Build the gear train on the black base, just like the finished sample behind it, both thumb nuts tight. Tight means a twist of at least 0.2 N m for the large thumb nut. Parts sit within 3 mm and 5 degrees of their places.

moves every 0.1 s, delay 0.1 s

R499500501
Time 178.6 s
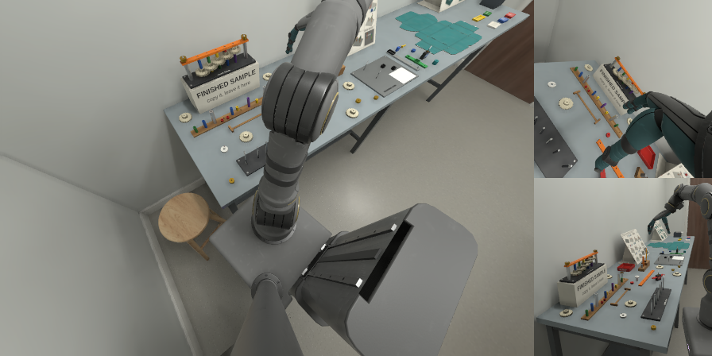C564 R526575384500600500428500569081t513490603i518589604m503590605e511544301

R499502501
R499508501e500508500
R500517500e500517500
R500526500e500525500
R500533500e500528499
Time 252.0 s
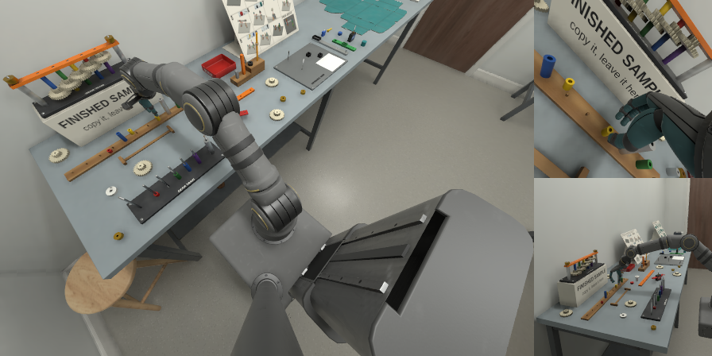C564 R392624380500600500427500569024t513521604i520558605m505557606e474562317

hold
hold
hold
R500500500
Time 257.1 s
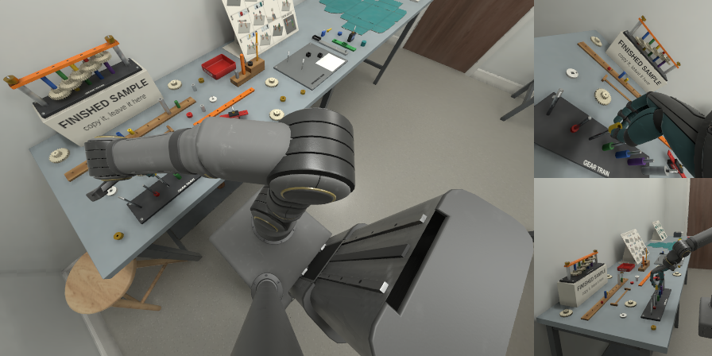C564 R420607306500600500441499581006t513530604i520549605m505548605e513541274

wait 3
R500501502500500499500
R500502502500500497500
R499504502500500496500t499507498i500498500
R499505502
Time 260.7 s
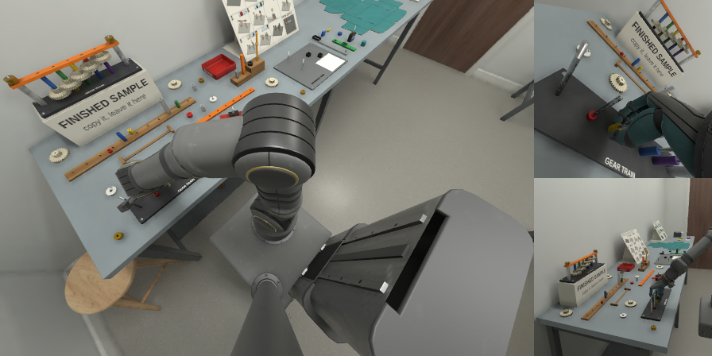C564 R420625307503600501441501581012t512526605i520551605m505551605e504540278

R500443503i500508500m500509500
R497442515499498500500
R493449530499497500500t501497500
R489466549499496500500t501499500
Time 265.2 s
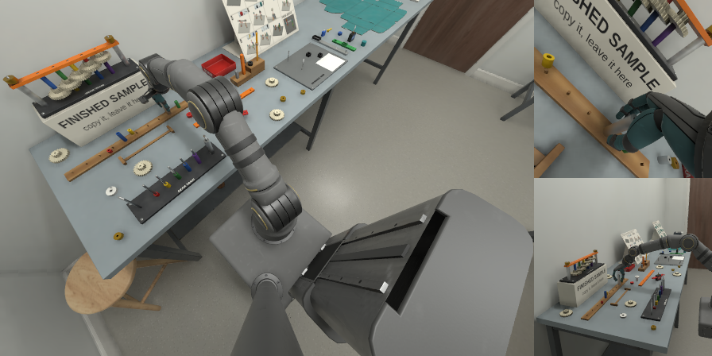C564 R400625389500600500427500569028t513519605i520559605m505560605e476562319

Rt500506500i500495500m500495500
hold
Ri500495500m500495500
Rt500504500i500495500m500494500
Rt500504500i500495500m500495500
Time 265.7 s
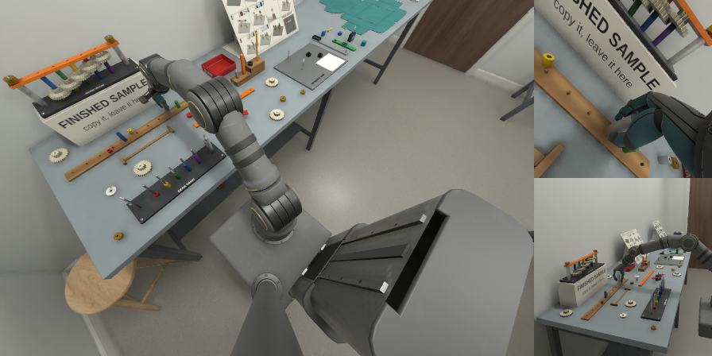C564 R400625389500600500427500569018t513524605i520554605m505555606e476562319

Rt500504500i500495500m500494500
Rt500500499i500494500m500499500
Rt500504499i500498499m500498499
Rt501508498i499497499m500497498
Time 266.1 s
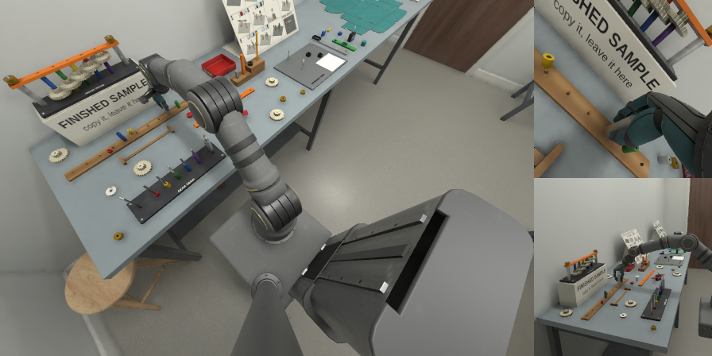C564 R400625389500600500427500569013t513525605i520550606m505551606e476562319

Rt501511497i499498498m500495497
R501497500t501509498m500496498
R501491500i499496499
R501481495
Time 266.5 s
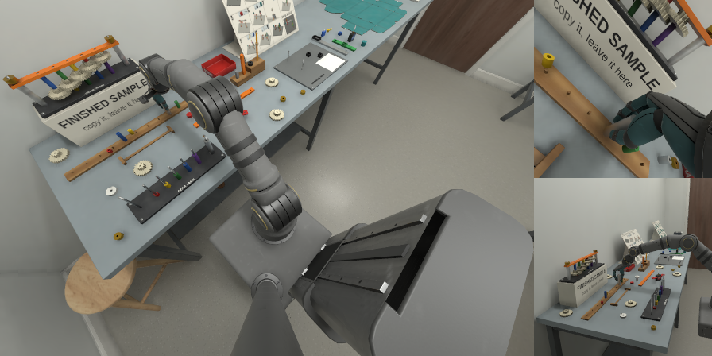C564 R400625389500600500427500569011t513527604i520550605m505551605e476562318

R501468484500501500500
R501464468500502500500
R501466451500503500500
R502474438500503500500
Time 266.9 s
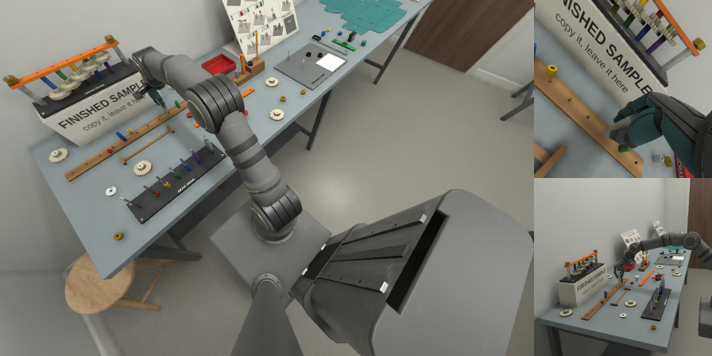C564 R400616383499600500428500570011t513527605i520550606m505551605e478556312

R503479432500503500500
R503481429500503500500t500510497m500495498
R503482429499504500500t500511497i500495498m500494498
R503482428499504499500
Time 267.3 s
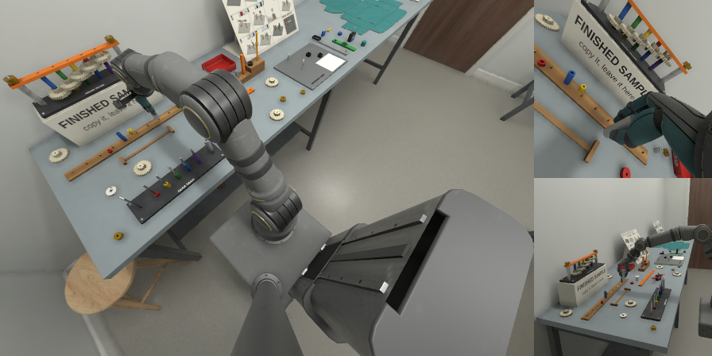C564 R401610363499600501431499572011t513527605i520550606m505551605e484547298

R503483428499504499500
R503483428t501511496
R502483429500503500500
R502482429500503500500
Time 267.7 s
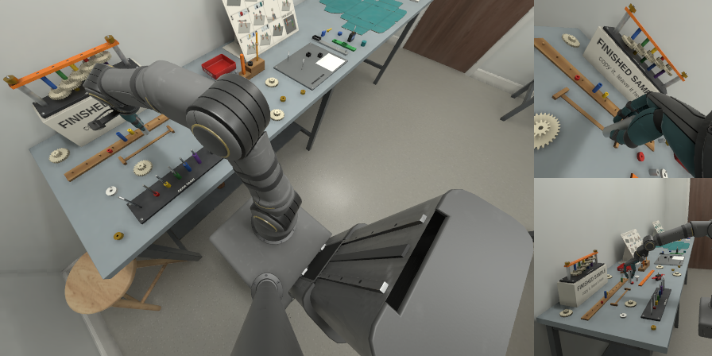C564 R401605343500600500433500574010t512527604i521549605m505551606e489543290

R502482429500503500500
R503482429500504499500
R503482429
R503482429499504499500
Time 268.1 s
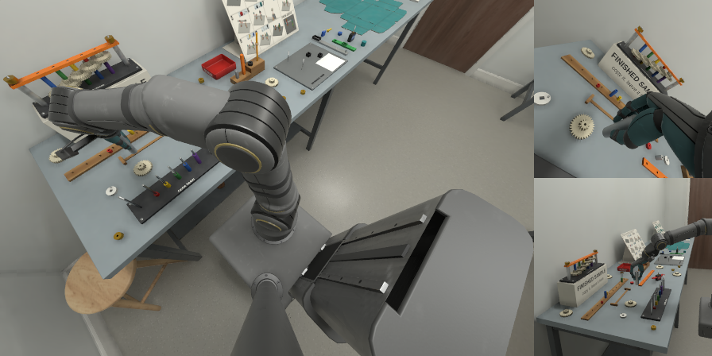C564 R402599319499600500436499577010t512528604i521549605m506551606e497541283

R502482429499503500500
R502488434499503500500
R502500442500503500500t502510497m499493497
R502510457t502509498
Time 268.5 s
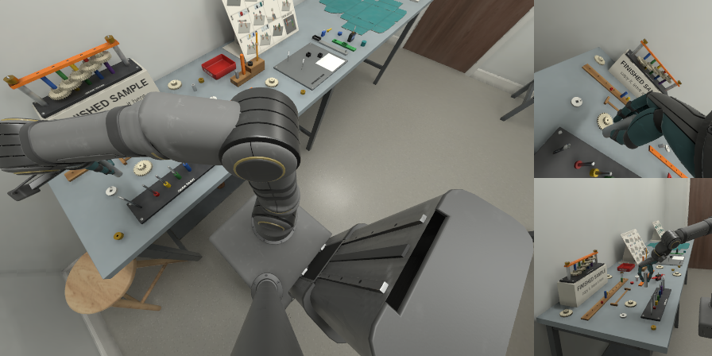C564 R402594297499600500439500579010t512528604i521549605m505551606e499541280

R501514474t502507498i499497499m500495498
R501512488
R500508496t501508498
R500503500499500500500
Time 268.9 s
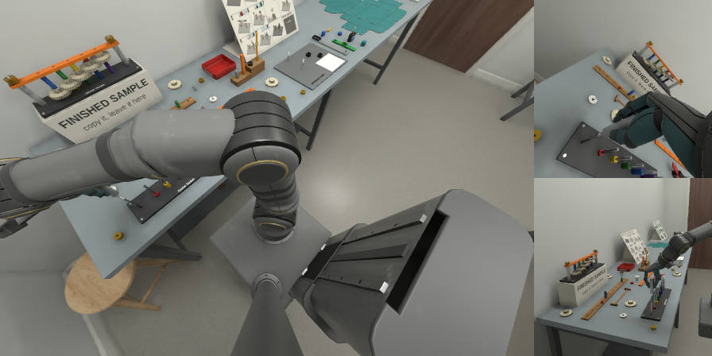C564 R403598289500600501440499580011t514527604i520550605m505551605e498541280

R500501501
hold
hold
hold
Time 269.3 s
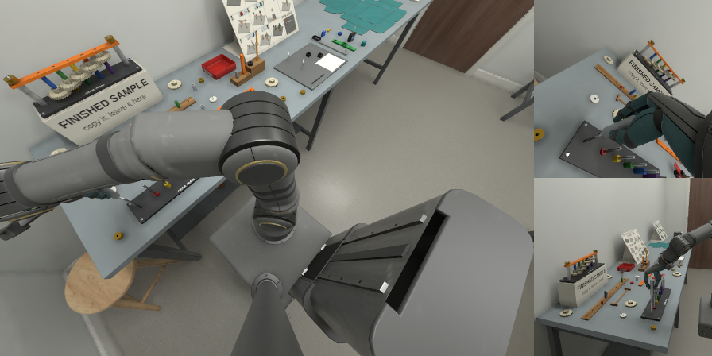C564 R403599288500600500440500580011t514527604i520550605m506551605e498541280

hold
R500500502
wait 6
R500500501501500499500
R499501501501500498500
R499503501
R499504501
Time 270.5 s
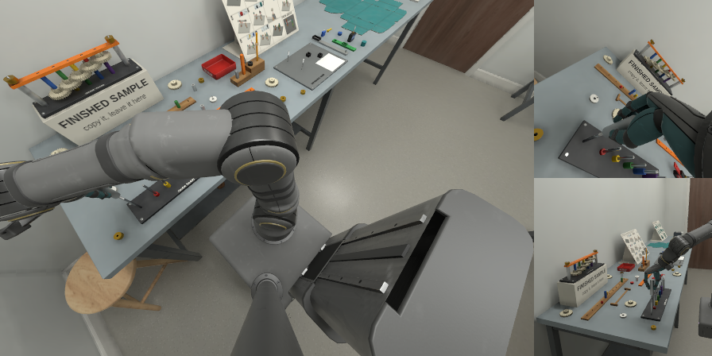C564 R402599289501600501440500580011t514527604i520550605m506551605e497541280

R499505501500500499500
R500506501
R500506501
R500506501
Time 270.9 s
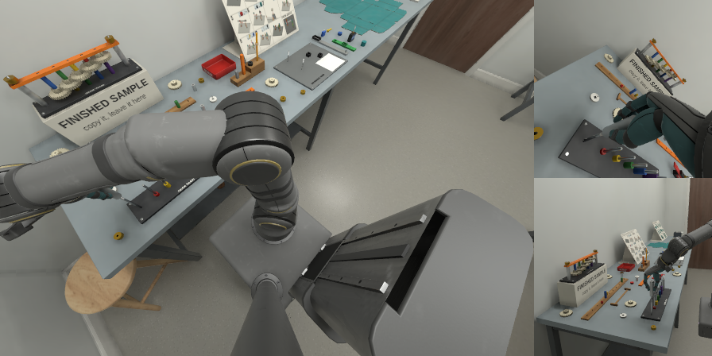C564 R402601289502600501440501580011t514527604i520550605m506551605e496541280

R500505501
hold
hold
hold
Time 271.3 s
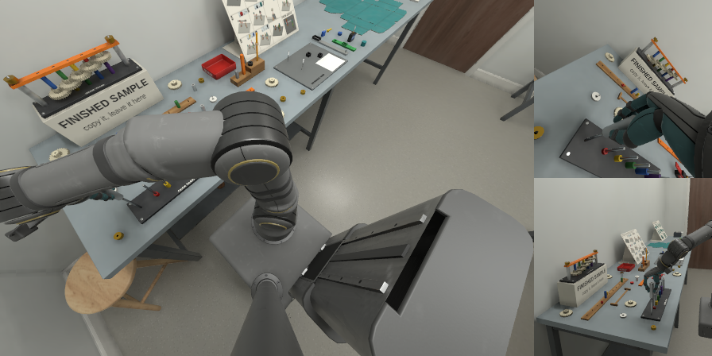C564 R402602289502600501440501580011t514527604i520550605m506551605e496541280

hold
R500512501
R500526501t499508497
R500541501
R501548501
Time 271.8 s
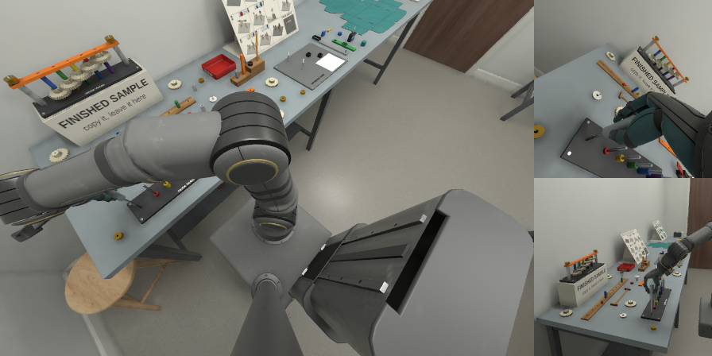C564 R402607289502600501440500580011t513527604i520550605m506551605e494541280

R501548501
R501542501
R501531501
R500520501
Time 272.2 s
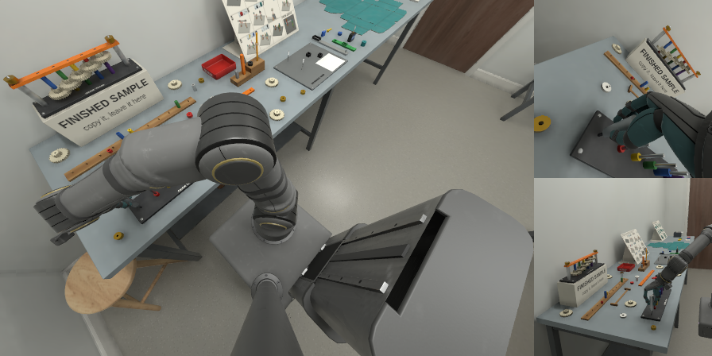C564 R402621289502600501440501580011t513527604i520549605m506551606e490542281

Rt501508498i499498499
R500504501
hold
hold
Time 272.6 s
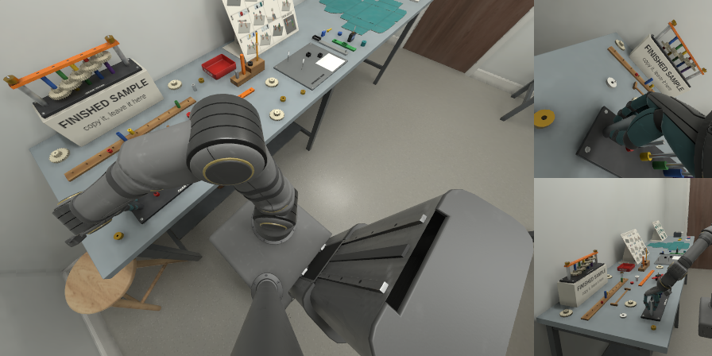C564 R402625289502600501440500580011t513527604i520550605m506551606e489543281

hold
Rt500504499i500499500m500498499
R500498501t499500500i500499500m500499500
Rt500499500i500501500m500501500
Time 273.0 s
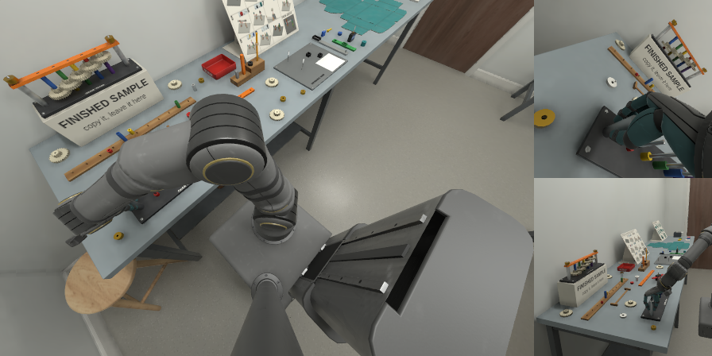C564 R402625289502600501440501580012t513526604i520550605m506551606e489543281

R500495501t500498500i500502500m500502500
R501486501t500498500i500503500m500503500
R501474501t500497500i500503500m500503500
R501459501t500494500i500507500m500507500
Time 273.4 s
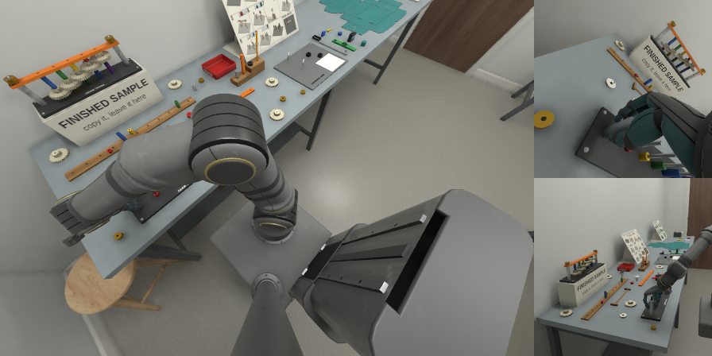C564 R402621289502600501440500580017t513524604i520553605m506554606e490542281

R500450501t500496500
R500450501t500497500i500505500
R500458501
R500472501
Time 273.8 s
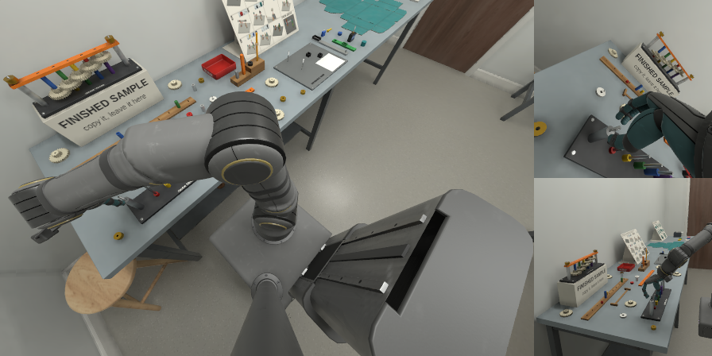C564 R402609289502600501440500580027t512520604i520559605m506560606e494541280

hold
hold
hold
hold
